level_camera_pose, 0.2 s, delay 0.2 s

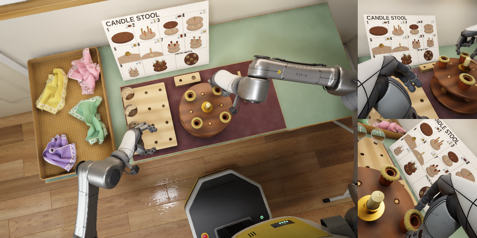R 161 926 289, 3 100 1, -72 2 70, 24, tips 14 22 134, 17 76 136, 7 48 70, -11 45 62. L -95 896 81, 61 79 6, 10 0 -99, 55, tips 13 -15 134, 26 -86 135, 7 -86 136, -11 -43 71. Base. Camera 1087, 0 98 18, 100 0 0
R540731322503600501428502570024t500500500i500500500m500500500r500500500 L476724270561579506510500401055t500500500i500500500m500500500r500500500 B500500500

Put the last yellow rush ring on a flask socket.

Rt500499500 L476724271560580506512499401069t499507500i500493500m500492500r500499500
